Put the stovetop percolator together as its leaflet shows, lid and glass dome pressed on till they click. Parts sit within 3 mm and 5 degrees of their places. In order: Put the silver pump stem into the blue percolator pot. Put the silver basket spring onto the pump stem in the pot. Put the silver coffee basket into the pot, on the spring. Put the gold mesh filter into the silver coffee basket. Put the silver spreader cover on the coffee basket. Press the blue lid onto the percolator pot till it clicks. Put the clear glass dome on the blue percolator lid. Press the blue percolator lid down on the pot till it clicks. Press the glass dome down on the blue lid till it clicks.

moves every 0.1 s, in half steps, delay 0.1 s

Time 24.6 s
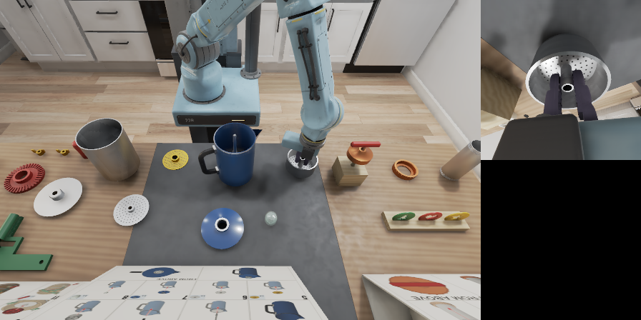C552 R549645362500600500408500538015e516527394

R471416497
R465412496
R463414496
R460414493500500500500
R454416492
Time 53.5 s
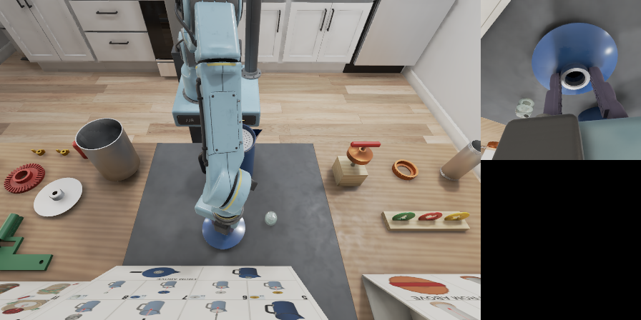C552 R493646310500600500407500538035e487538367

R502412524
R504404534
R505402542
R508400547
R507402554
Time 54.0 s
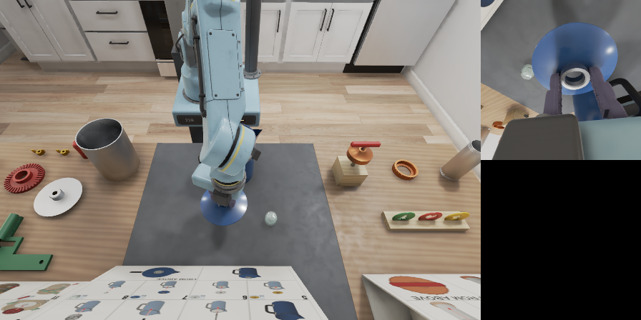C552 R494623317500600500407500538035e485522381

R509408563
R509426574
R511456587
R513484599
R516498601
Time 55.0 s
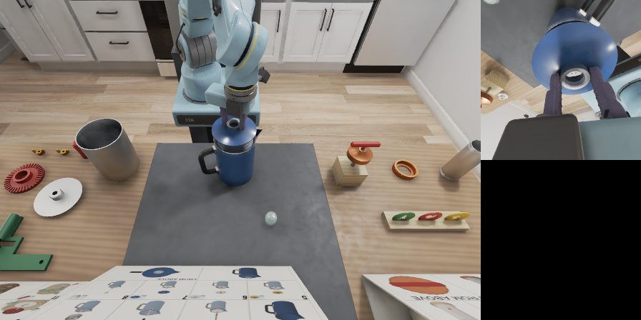C552 R500604357500600500407500538035e479501417

R500500500
hold
R500502500
R499510496
R499518492
R499520494
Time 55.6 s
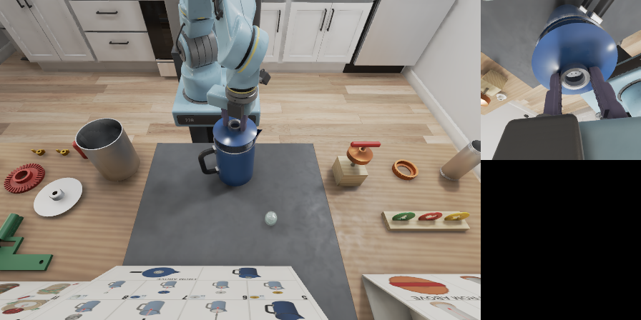C552 R500606357500600500407500538035e480502415

R500516498
R502512500
R502512500
R502512498
R501512496
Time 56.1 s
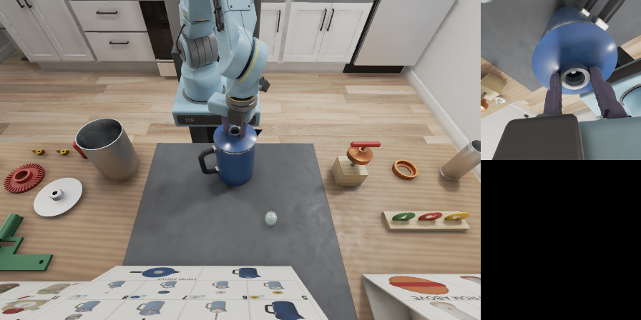C552 R500610356500600500407500538035e481503413

R504522497
R504534497
R504536497
R504534497
R502518498
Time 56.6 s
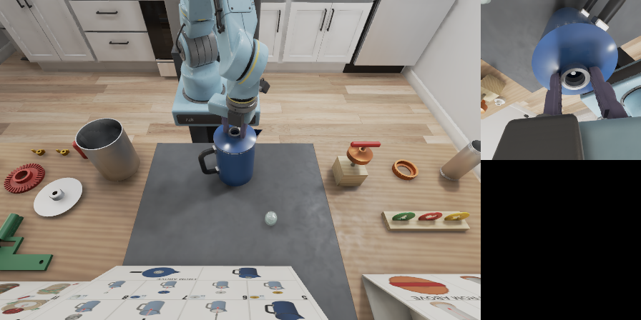C552 R500610356499600500408499538035e482503412

R502504498
R502500498
hold
hold
R500500500500500500500
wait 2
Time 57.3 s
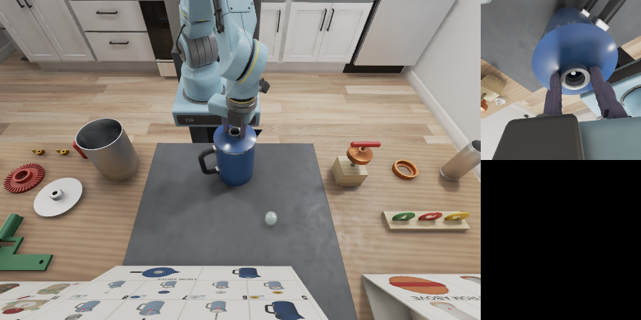C552 R500610356500600500408500538035e482503413

hold
R500500498500500500515
hold
hold
hold
hold
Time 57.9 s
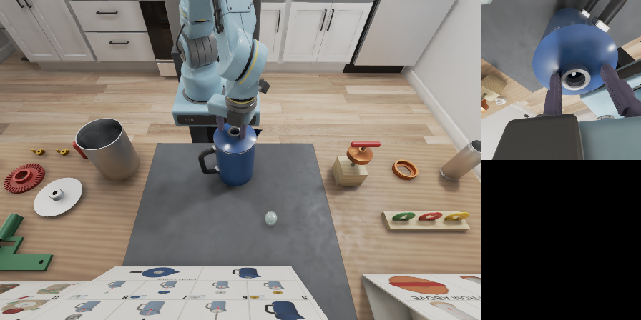C552 R500610356500600500408500538050e481503412

R502498500
R504492499
R508474488
R514458473
R527466446
R541490422
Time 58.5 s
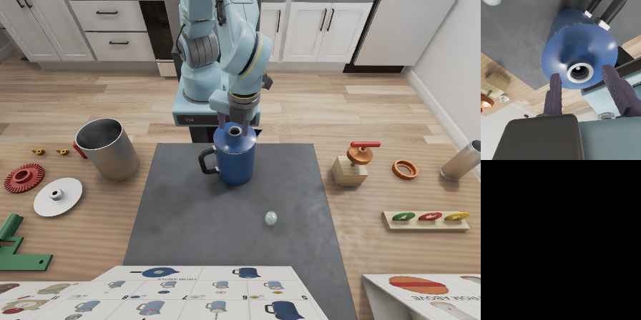C552 R502605353500600500408500538050e481503414

R549520412
R551542420
R548560429
R547576431
R541584436
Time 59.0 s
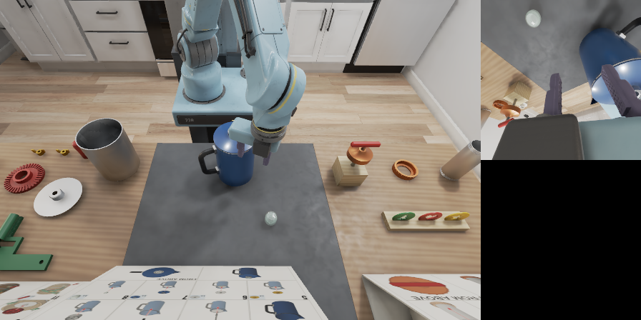C552 R515611332500600501408499538050e492514395

R538584440
R534584449
R528582461
R518566476
R508550488
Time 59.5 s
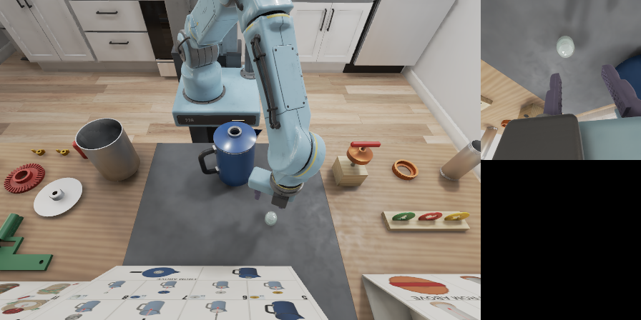C552 R525635316500600501408499538050e502535376

R502528498498500498500
R500512500
hold
R500500500
hold
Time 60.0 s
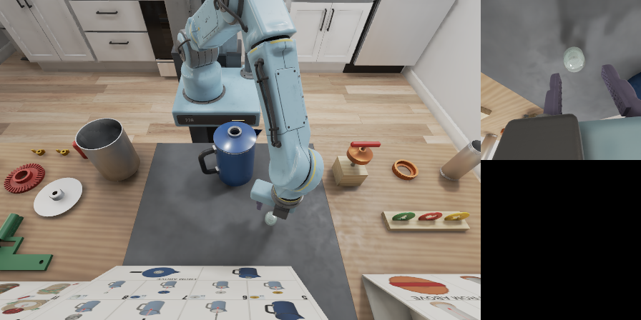C552 R526640315500600500408500538050e503537374

R500512500
R500530498
R500540498
R500538500500500502500
R498528502
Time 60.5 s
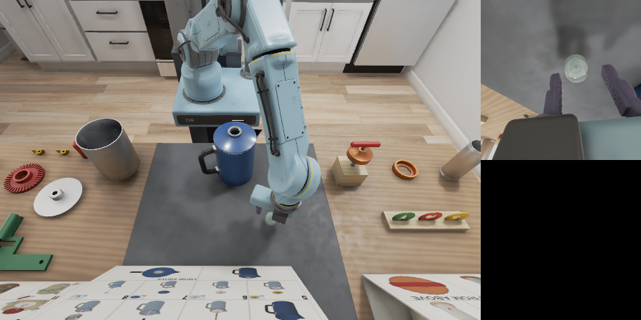C552 R526647315500600500408500538050e504540372

R496516503
hold
hold
hold
R500500500500500500460
R500500500500500500460
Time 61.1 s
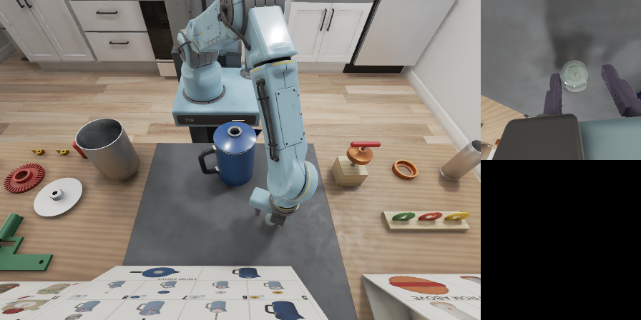C552 R525650316499600500408499538050e505542371

R500500500500500500460
R500500500500500500460
hold
hold
R500492502
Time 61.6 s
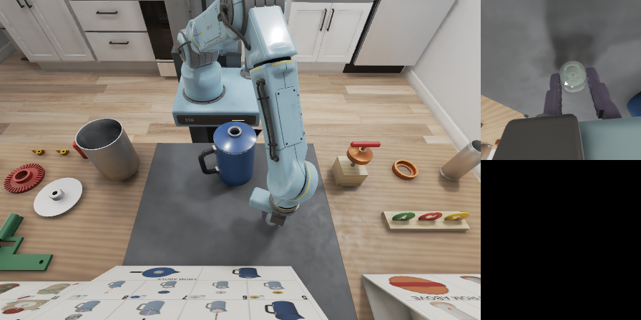C552 R525650316499600500408499538031e505542371

R499474504
R496452511
R487430521
R479416532
R475412543
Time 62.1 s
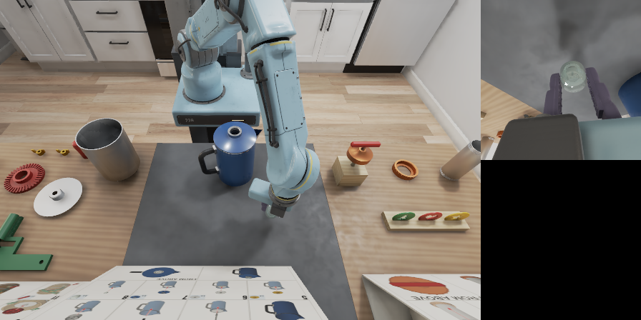C552 R524640318500600500408500538031e502535376

R472414550
R468414550
R464414551
R462416551
R459420558
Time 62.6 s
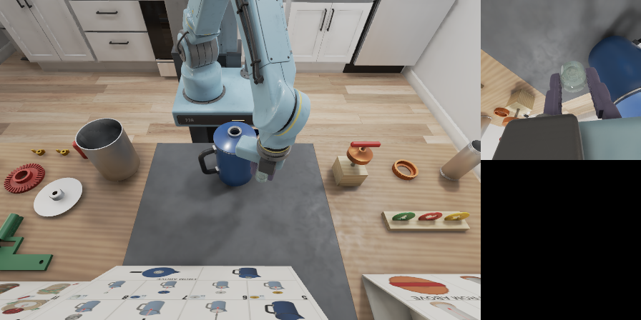C552 R516616331500600500408500538031e493516393

R455430567
R452444575
R453470577
R459496566
R470512548
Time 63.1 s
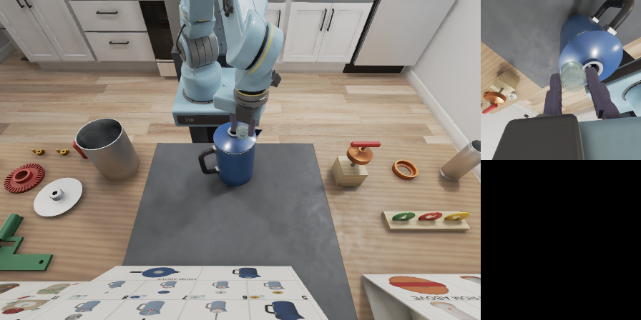C552 R504599350500600499408500538031e481503414

R481516530
R492510512
hold
R500500500500500498500
hold
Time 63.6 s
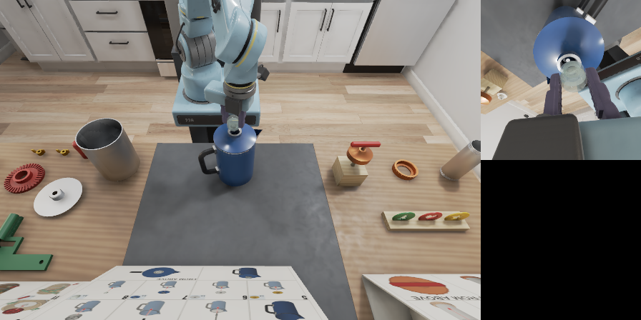C552 R499602357499600500408500538031e478501418

hold
R506504499500500502500
R510512500
R508516499
R502516498
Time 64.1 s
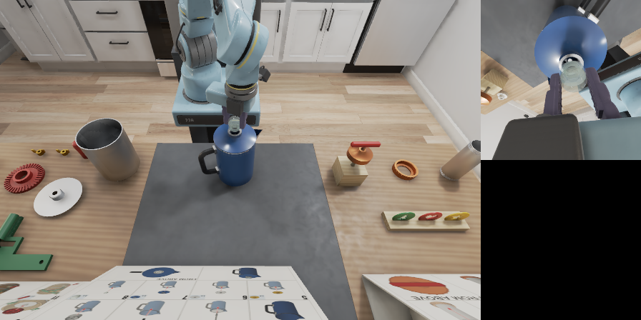C552 R500603357499600500408500538031e479501417

R500516500
R502516500
R504520499
R504526499
R506524499
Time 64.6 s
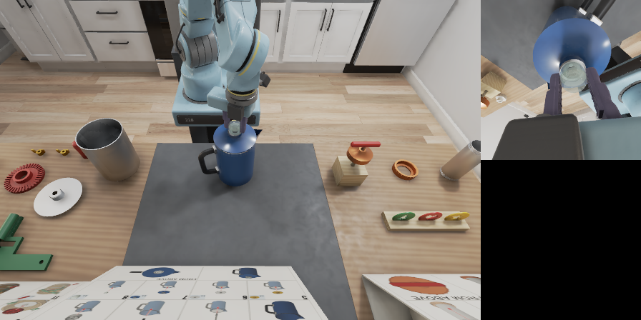C552 R500607357499600500408499538032e481502414

R506516499
R506502499
R506490499
R504490499
R500492500
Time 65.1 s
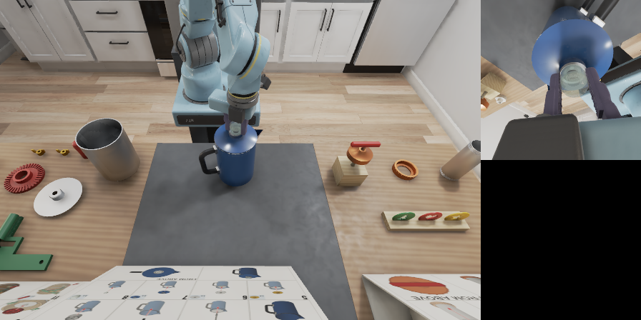C552 R501607357499600500408499538031e481502415

hold
hold
R500500500498500500517
hold
hold
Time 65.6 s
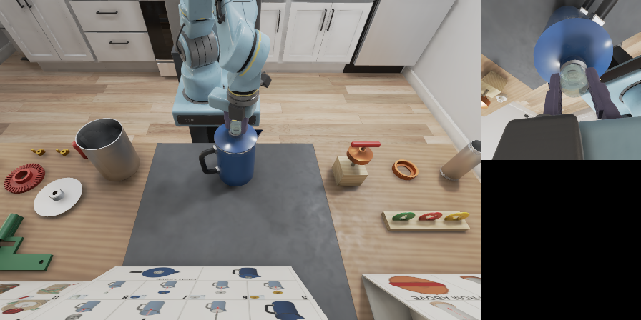C552 R501606357499600499408500538032e480502415

hold
R502500498
R505502495
R509504494
R506512497
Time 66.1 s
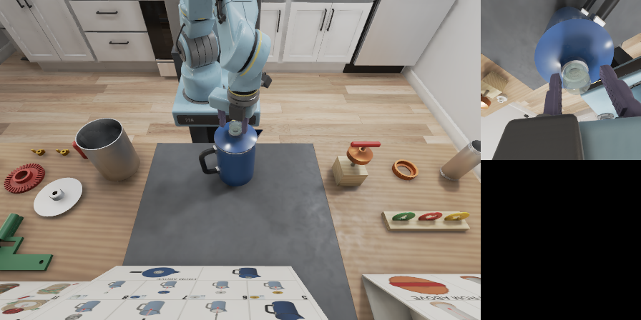C552 R501606356499600499408500538048e481502415

R502518500
R500520500
R500520502
R500526500
R500534500
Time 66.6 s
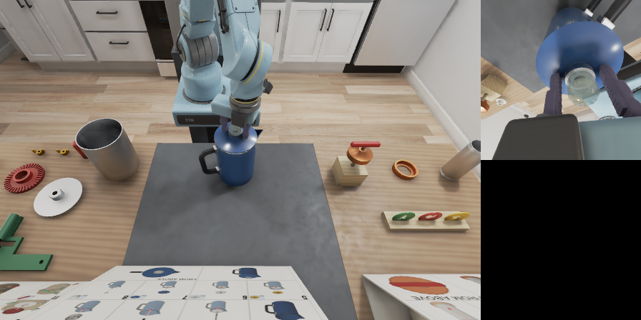C552 R502611356499600499408500538048e483503412

R500536500
R500534500502500500500
R500518500
R500498502
R502470502
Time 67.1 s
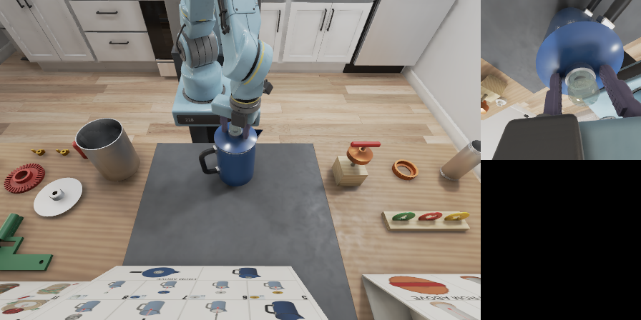C552 R502611356499600499408499538048e483504412

R504444499
R502436498
R502444498
R502466500
R502488500
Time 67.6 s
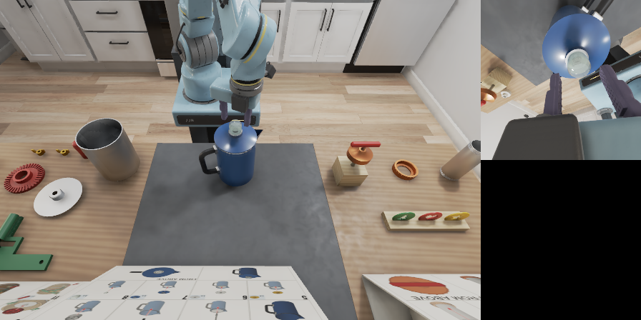C552 R503597356499600499408500538048e479501420

hold
hold
R487502506500500500460
R473502511500500500460
R470500513500500500460
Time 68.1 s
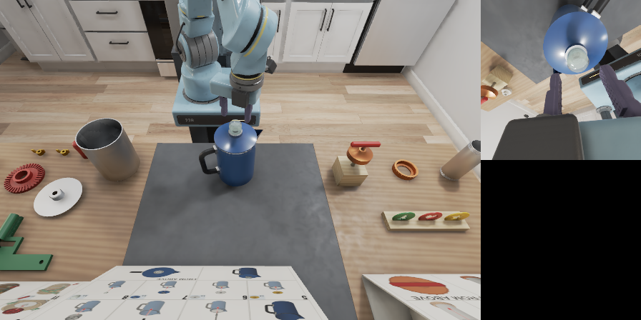C552 R502597356499600499408499538048e478500420

R475500510500500500461
hold
R496502501
R498510500
R498518500
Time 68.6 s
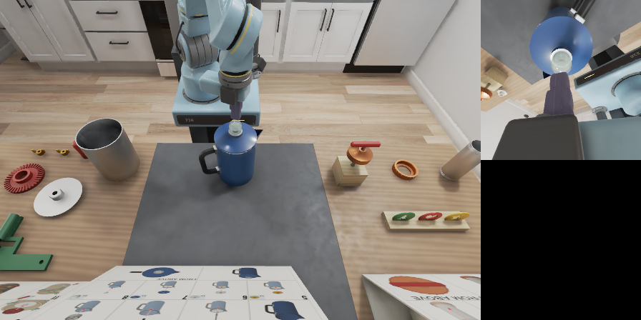C552 R497597358499600499408500538000e476499422

R500520500
R500520500
R500522500
R498526500
R498528500
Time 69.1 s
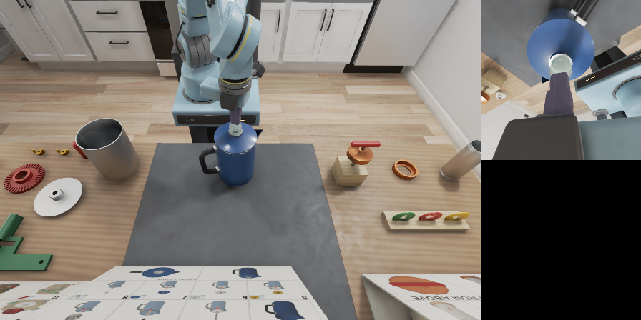C552 R497601358500600499408500538000e477500420

R498526500
R498514500
R498500502
R500484502
R502472500
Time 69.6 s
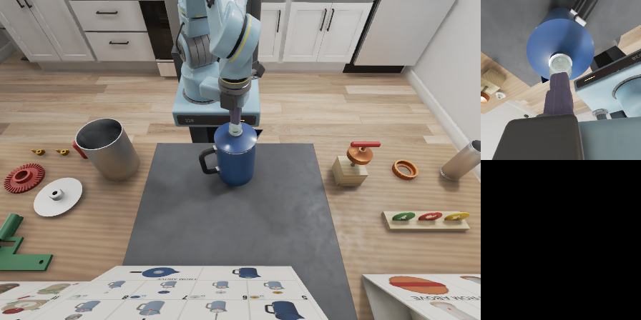C552 R497599359499600500408499538000e476500421

R502478500
hold
hold
hold
R507476495500500500540
R515450491500500500540
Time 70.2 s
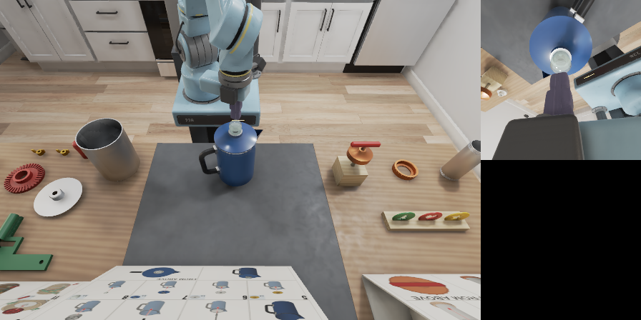C552 R497596358499600500408499538000e475499423

R517432493500500500540
R517424493500500500540
R515434491500500500540
R515450491500500500537
R509476494
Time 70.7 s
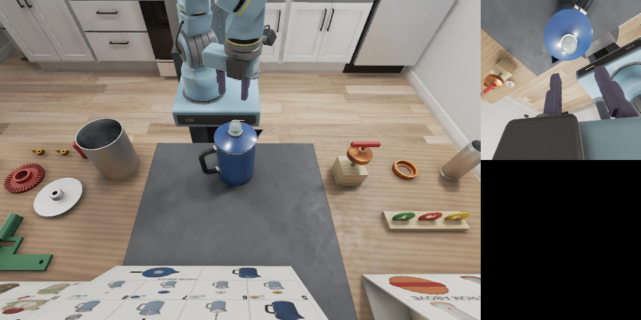C552 R501579356499600499408500538049e474498427

hold
hold
hold
hold
hold
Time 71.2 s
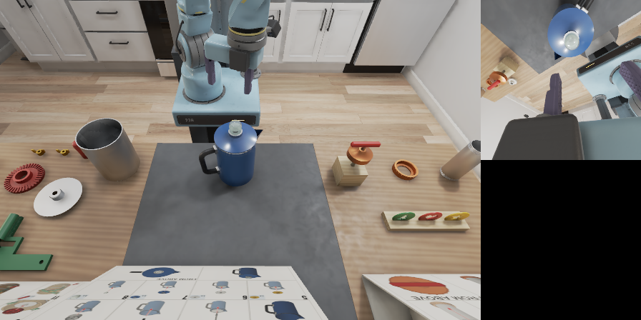C552 R502576356499600499408499538072e474498427

hold
hold
hold
hold
hold
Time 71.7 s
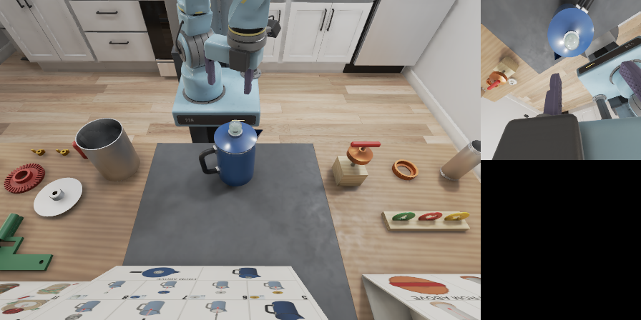C552 R502576356499600499408499538072e474498427

done
